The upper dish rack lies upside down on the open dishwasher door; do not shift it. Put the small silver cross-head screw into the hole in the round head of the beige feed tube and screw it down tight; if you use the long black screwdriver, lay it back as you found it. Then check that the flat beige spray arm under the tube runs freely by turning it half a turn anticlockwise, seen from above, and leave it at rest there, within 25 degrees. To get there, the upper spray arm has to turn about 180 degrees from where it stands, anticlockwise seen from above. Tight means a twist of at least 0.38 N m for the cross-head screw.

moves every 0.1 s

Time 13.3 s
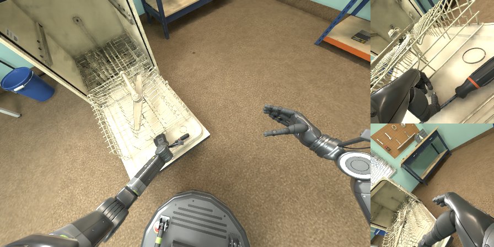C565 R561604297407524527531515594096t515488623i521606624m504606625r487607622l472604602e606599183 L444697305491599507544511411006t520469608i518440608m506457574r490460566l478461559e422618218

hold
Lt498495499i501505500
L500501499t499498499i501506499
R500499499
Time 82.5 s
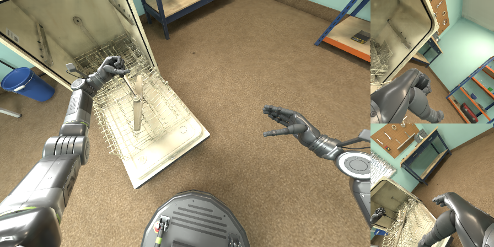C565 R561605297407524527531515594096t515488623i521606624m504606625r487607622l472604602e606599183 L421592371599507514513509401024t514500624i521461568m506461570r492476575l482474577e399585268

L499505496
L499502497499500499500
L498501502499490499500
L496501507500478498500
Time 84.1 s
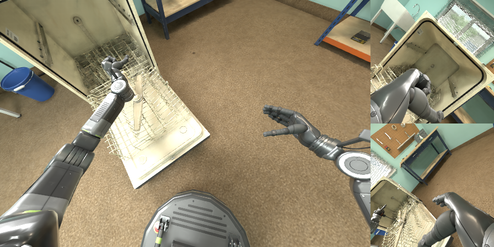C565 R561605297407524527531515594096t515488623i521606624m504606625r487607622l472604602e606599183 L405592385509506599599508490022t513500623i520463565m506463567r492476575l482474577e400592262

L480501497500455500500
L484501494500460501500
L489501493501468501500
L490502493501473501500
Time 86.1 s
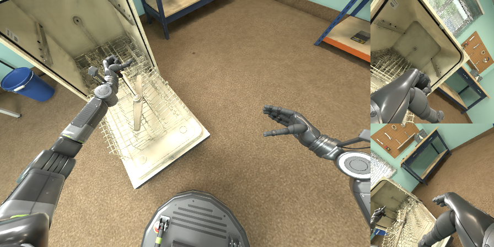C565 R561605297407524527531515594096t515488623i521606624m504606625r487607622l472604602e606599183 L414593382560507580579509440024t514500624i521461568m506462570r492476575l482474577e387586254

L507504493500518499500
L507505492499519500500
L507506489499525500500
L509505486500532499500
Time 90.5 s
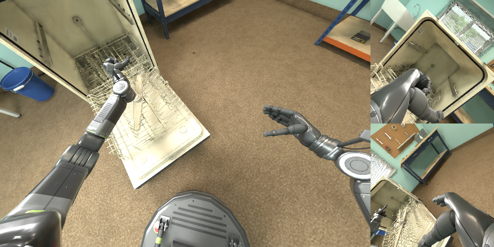C565 R561605297407524527531515594096t515488623i521606624m504606625r487607622l472604602e606598182 L408594385523505597597508476023t513500623i520462567m506463568r491474574l482474576e398593258

L516500491500540500500
L512499491500532500500
L509499493500526500500
L507500494499523500500e527527495
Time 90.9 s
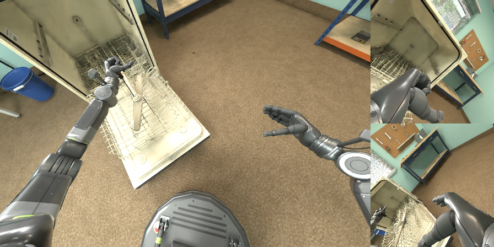C565 R561605297407524527531515594096t515488623i521606624m504606625r487607622l472604602e606598182 L415594381565505576575509435023t514500624i520462567m506463568r491474574l482474576e391591252

L506503491498525501500e527520503
L508501488499532501500e516502515
L508500485501536500500l502500499e507487525
L506499486501533499500m500498497e504478531
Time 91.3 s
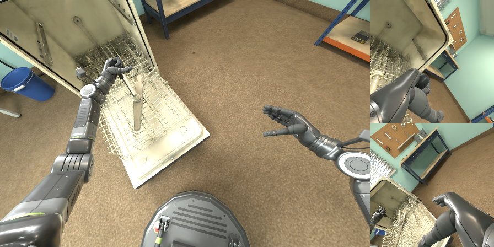C565 R561605297407524527531515594096t515488623i521606624m504606625r487607622l472604602e606598183 L419595376590507543542508410024t513500623i520461566m506462568r491474574l482474576e398594257

L504500487501529500500
L503500488501525500500
L501497492501516500500
L500496496500506500500
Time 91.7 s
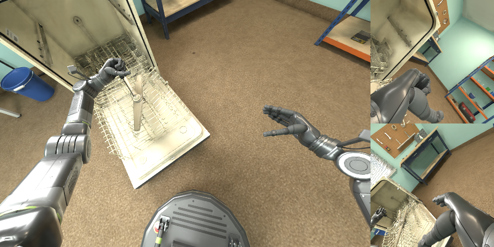C565 R561605297407524527531515594096t515488623i521606624m504606625r487607622l472604602e606599183 L421594370599505511511508401023t513500623i520462567m506462568r491474574l482474576e400584269

L498496503500491501500
L497496508501479501500
L497496510501473501500
L495497511501469500500
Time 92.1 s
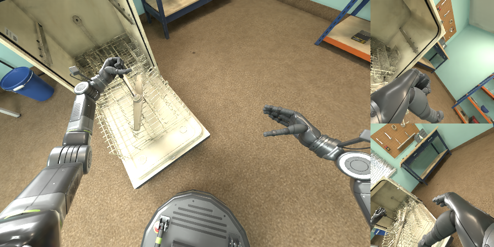C565 R561605297407524527531515594096t515488623i521606624m504606625r487607622l472604602e606598182 L420594374594506533532508406023t514500624i520462566m506462568r491474574l482474576e398592259

L492498512500465500500e496516474
L491498511500465500500e487502483
L491495509501469500500e475483495
L491497507502472500500e478478504
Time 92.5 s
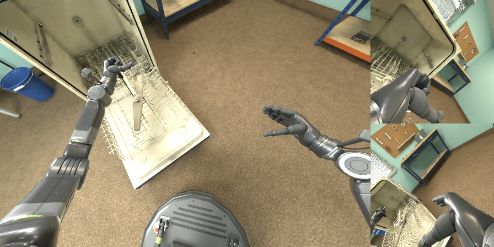C565 R561605297407524527531515594096t515488623i521606624m504606625r487607622l472604602e606598182 L416593380570505571571509430023t513500623i520462566m506462568r491474574l482474576e393593252

L487501506499470501500e495488510
L486500506500464500500e518505514
L484500505499459500500
L483500504499457500500
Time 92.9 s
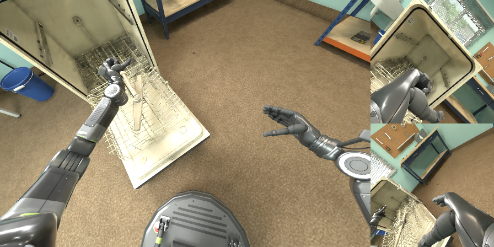C565 R561605297407524527531515594096t515488623i521606624m504606625r487607622l472604602e606598182 L408594384529505596595509471023t513500623i520462566m506462567r491474574l482474576e397593256

L481498502500456500500
L481497498500456500500
L483497495500458500500
L488496494500465500500
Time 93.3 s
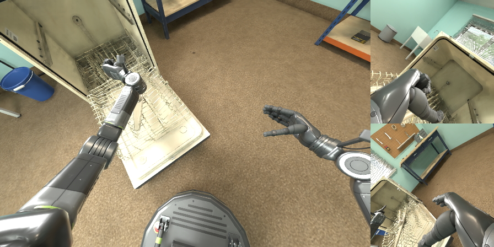C565 R561605297407524527531515594096t515488623i521606624m504606625r487607622l472604602e606598182 L398594383470506595595508530023t514500624i520462566m506462567r491474574l482474576e419594270

L492497494500472500500
L491497495500476500500
L494497496500482500500
L498497497
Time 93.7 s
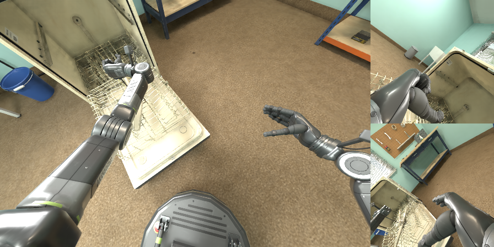C565 R561605296407524527531515594096t515488623i521606624m504606625r487607622l472604602e606598182 L393593381440505580580509560023t513500623i520462566m506462567r491474574l482474576e433583282

hold
L499499498500499499500
hold
hold
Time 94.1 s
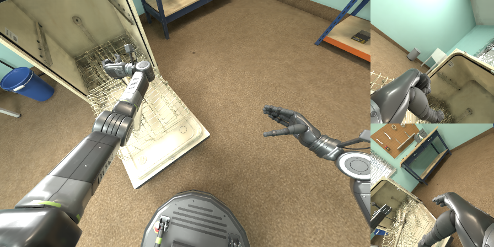C565 R561605296407524527531515594096t515488623i521606624m504606625r487607622l472604602e606598182 L393593381438505578578508562023t513500623i520462566m506462567r491474574l482474576e435582284

L500492499
L500487500500503500500
L504489503501513500500e478518485
L510495507501524501500e466528474
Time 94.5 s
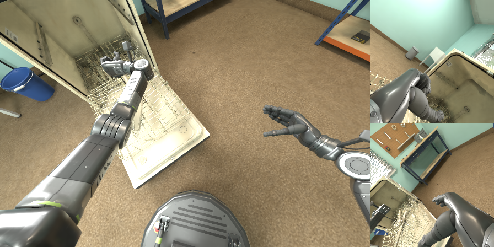C565 R561605297407524527531515594096t515488623i521606624m504606625r487607622l472604602e606598182 L394590382443505582582508557023t514500624i520462566m506462567r491474574l482474576e431585281

L514498507502530502500e460528468
L515498505502532502500
L515498502503532502500
L514498500503532502500
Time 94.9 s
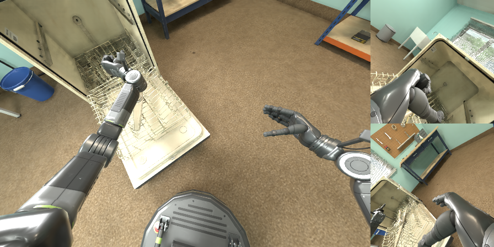C565 R561605296407524527531515594096t515488623i521606624m504606625r487607622l472604602e606598182 L402589385482501598598509518023t513500623i520462566m506462567r491474574l482474576e414595268

L513499498503532501500
L512498497502533501500e457493476
L512498495502533500500e459488479
L511499494501532500500e466486483
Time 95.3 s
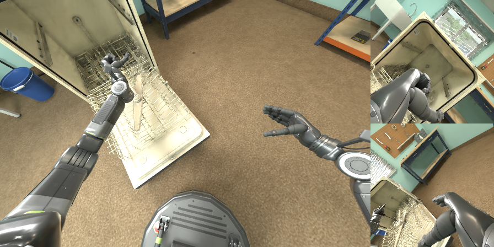C565 R561605297407524527531515594096t515488623i521606624m504606625r487607622l472604602e606598182 L409589384526498596596510474023t513500623i520462566m506462567r491474574l482474576e398593258

L510500494500530500500e475489486
L509498494500527500500e485494490
L507500494500520500500e494500493
L503501496499511500500
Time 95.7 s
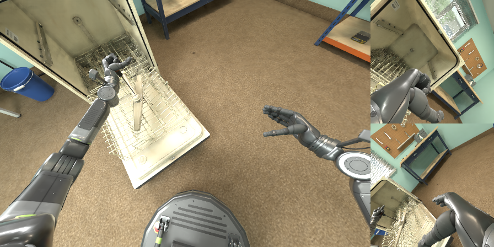C565 R561605297407524527531515594096t515488623i521606624m504606625r487607622l472604602e606599182 L414590381559497581580511441023t514500624i520462566m506462567r491474574l482474576e391591253

hold
hold
hold
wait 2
L500497499500500501500
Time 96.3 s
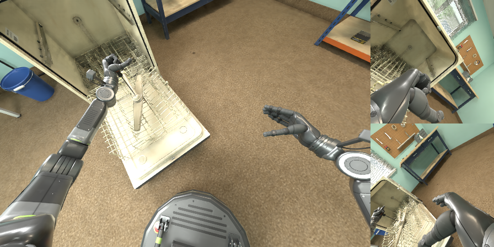C565 R561605297407524527531515594096t515488623i521606624m504606625r487607622l472604602e606598182 L415590381562498579578510439023t514500624i520462566m506462567r491474574l482474576e391591252

hold
hold
hold
L500500500
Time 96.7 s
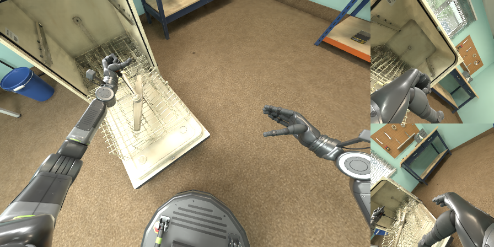C565 R561605297407524527531515594096t515488623i521606624m504606625r487607622l472604602e606598182 L415590381562498579578511439023t513500623i520462566m506462567r491474574l482474576e390590252

L500502500499499500500
L501502500498499500500
L501501500
L500501499
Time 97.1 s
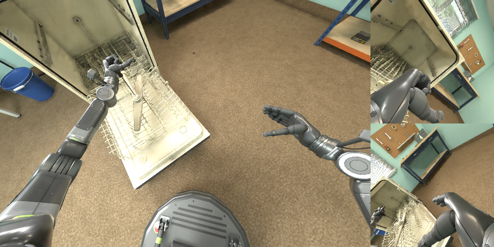C565 R561605297407524527531515594096t515488623i521606624m504606625r487607622l472604602e606598182 L415591381561499579579510439023t513500623i520462566m506462567r491474574l482474576e390590253

L500503499
hold
hold
hold
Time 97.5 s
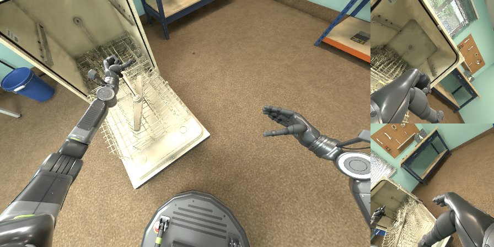C565 R561605297407524527531515594096t515488623i521606624m504606625r487607622l472604602e606599183 L415591382561500579579510439023t514500624i520462566m506462567r491474574l482474576e391590253

hold
hold
L501500497
L502499497
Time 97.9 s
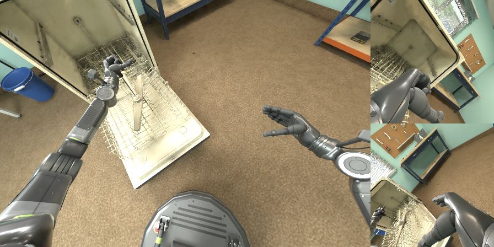C565 R561605297407524527531515594096t515488623i521606624m504606625r487607622l472604602e606599183 L414591382561500579579510439023t513500623i520462566m506462567r491474574l482474576e390590253

hold
hold
L500501498
L500502498
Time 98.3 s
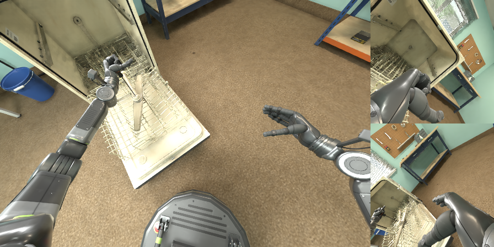C565 R561605297407524527531515594096t515488623i521606624m504606625r487607622l472604602e606599183 L415591381561500579579510439023t513500623i520462566m506462567r491474574l482474576e390590253

L500502498
hold
hold
L501498498
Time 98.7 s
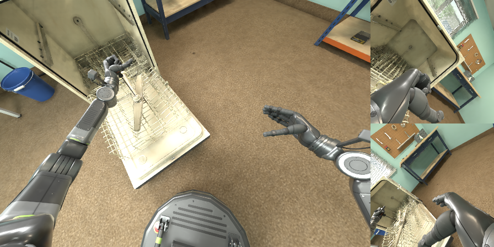C565 R561605297407524527531515594096t515488623i521606624m504606625r487607622l472604602e606599183 L415591381561500579579510439023t514500624i520462566m506462567r491474574l482474576e390590253

L501495498
hold
L500495499
hold
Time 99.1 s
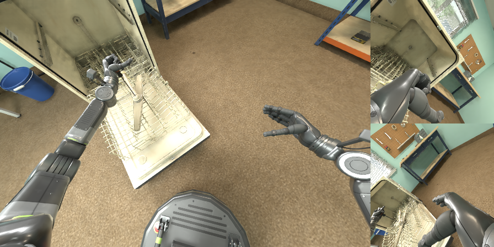C565 R561605297407524527531515594096t515488623i521606624m504606625r487607622l472604602e606598182 L415590381561499579579510439023t513500623i520462566m506462567r491474574l482474576e389589252

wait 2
L500499499
L501500500
L501501500
L500501500
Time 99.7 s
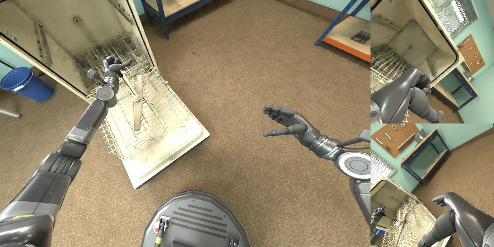C565 R561605297407524527531515594096t515488623i521606624m504606625r487607622l472604602e606598182 L415591381561499579579510439023t513500623i520462566m506462567r491474574l482474576e390590253

L500501499
hold
L500500499
L500500499
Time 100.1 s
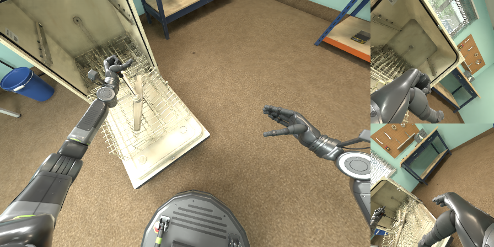C565 R561605297407524527531515594096t515488623i521606624m504606625r487607622l472604602e606598182 L415591381561499579579510439023t513500623i520462566m506462567r491474574l482474576e391590252

hold
hold
L500503499
L500507498
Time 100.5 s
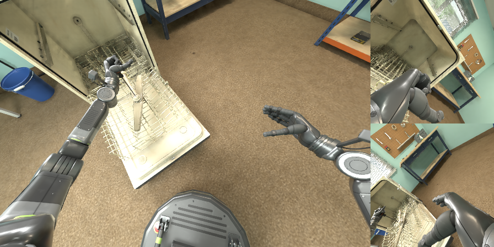C565 R561605297407524527531515594096t515488623i521606624m504606625r487607622l472604602e606599183 L415592381561499579579510439023t514500624i520462566m506462567r491474574l482474576e391591253

L500509497
L501512497500501500500
L502512496500502499500
L504512496500504499500
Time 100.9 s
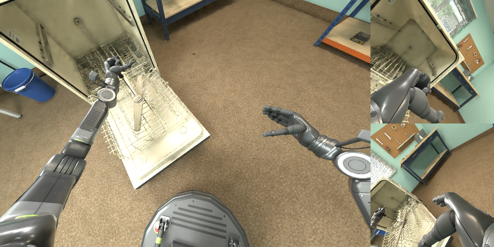C565 R561606297407523527531515594096t515488623i521606624m504606625r487607622l472604602e606599184 L414593382562500578578511438023t513500623i521462567m507462568r491474574l482474576e392592254

L504512495500504498500
L504511495500504498500
L504504495501504498500l502500498
L504501495502505498500
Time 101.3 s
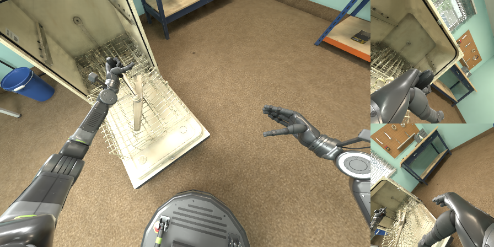C565 R561605297407524527531515594096t515488623i521606624m504606625r487607622l472604602e606599183 L416595381567501574574510433024t513500623i520462567m506462568r491474574l482474575e391591253

L503502495502505499500l502500497
L502502495501504499500
L502503496500504499500l502500497
L503503496500505499500l502500497
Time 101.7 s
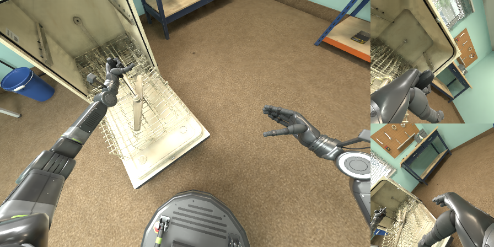C565 R561605297407524527531515594096t515488623i521606624m504606625r487607622l472604602e606599183 L417595380571500570570510429023t514500624i520462567m506462568r491474573l482474573e387586254

L502503496500505499500
L502503496500505499500
L501503497500504500500
L501504497501504500500
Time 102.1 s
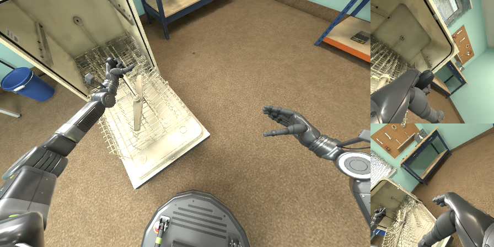C565 R561605297407524527531515594096t515488623i521606624m504606625r487607622l472604602e606599183 L417595379575500566566510425023t513500623i520461567m506462568r491474573l481474573e384581255

L501504497500505499500
L502504496500505499500
L502505496500505499500
L501505496500505499500
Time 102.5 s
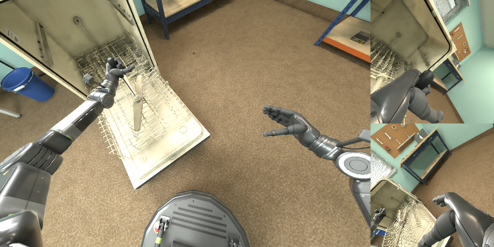C565 R561605297407524527531515594096t515488623i521606624m504606625r487607622l472604602e606599183 L418595378579500561561510421024t513500623i520461567m506462568r491474573l481474572e383577257

L500505497500505499500
L501506496500505499500
L501506496500505500500
L501506496500504500500
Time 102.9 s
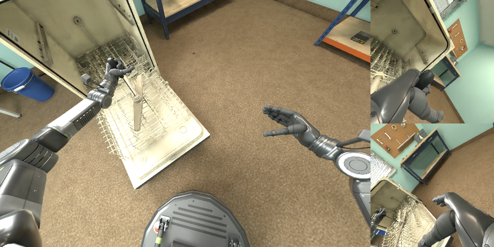C565 R561605297407524527531515594096t515488623i521606624m504606625r487607622l472604602e606599183 L419595377583500556556511418024t514500624i520461567m506462568r491474573l481474572e382574259

L501506496500504499500
L501506496500505499500
L501506497500505499500
L501507497499505499500
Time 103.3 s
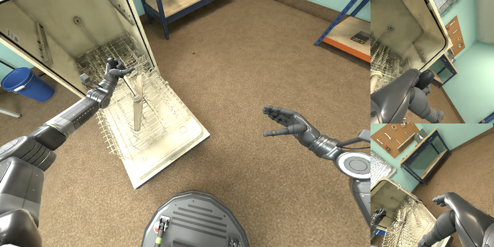C565 R561605297407524527531515594096t515488623i521606624m504606625r487607622l472604602e606599183 L419595377585500552552511415024t513500623i520461567m506461568r491474573l481474572e382572260

hold
hold
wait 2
Li500498496m499499494r500498496l503497497
Lm498499493
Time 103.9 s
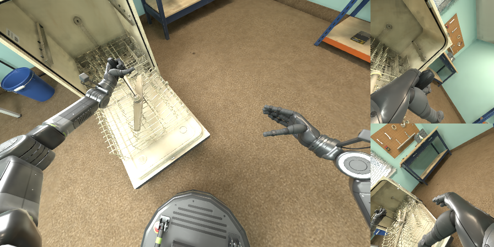C565 R561605297407524527531515594096t515488623i521606624m504606625r487607622l472604602e606599183 L419595376586501550550510414024t513500623i520461567m506461568r492473572l482474572e381571261

Lm497500492r500498496
Li499498495m497500491r499498496
Lr499498496l502498499
Li499499494m500499492r499498496
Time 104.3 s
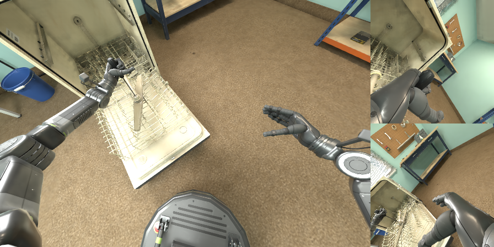C565 R561605297407524527531515594096t515488623i521606624m504606625r487607622l472604602e606599183 L419595377586501551550510414023t513500623i520461567m504463566r491470567l482471568e381571261

hold
hold
hold
L499503498
L499500499
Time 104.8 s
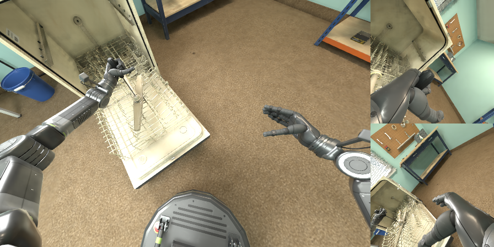C565 R561605297407524527531515594096t515488623i521606624m504606625r487607622l472604602e606599183 L419595376586501551550510414023t513500623i520462566m504463566r491469565l482471568e381571260

L499496500
L499493499501501499500
hold
hold
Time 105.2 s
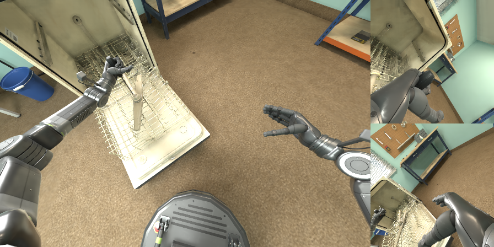C565 R561604297407524527531515594096t515488623i521606624m504606625r487607622l472604602e606598182 L419593376587499550550509414022t514500624i519463565m504464564r491469565l482471568e381570260

hold
hold
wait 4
L502499499
hold
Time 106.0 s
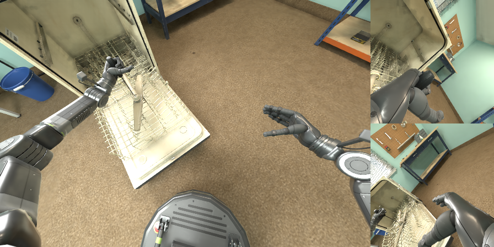C565 R561605297407524527531515594096t515488623i521606624m504606625r487607622l472604602e606598182 L420593376587499550550510414022t513500623i519463565m504464564r491469565l482471568e381570260

hold
hold
L500497499500500497500
L500495498499500495500
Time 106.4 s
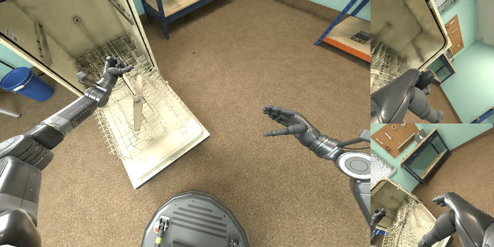C565 R561605297407524527531515594096t515488623i521606624m504606625r487607622l472604602e606598182 L420593376587497550550508414022t514500624i519463565m504464564r491469565l482471568e381570260

L500496499499500496500
hold
hold
hold
L500500499
